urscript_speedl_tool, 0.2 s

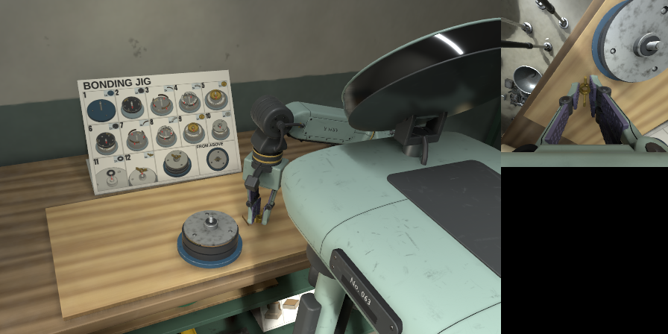R 74 629 827, 0 100 0, -91 0 42, 16. Base. Camera 726, 4 52 85, 100 -8 0

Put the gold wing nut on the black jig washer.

speedl(in_tool([0.020, 0.025, -0.026, 0.00, 0.01, -0.70]), a=5)
rq_move(237)
set_base([0.000, 0.000, 0.00])
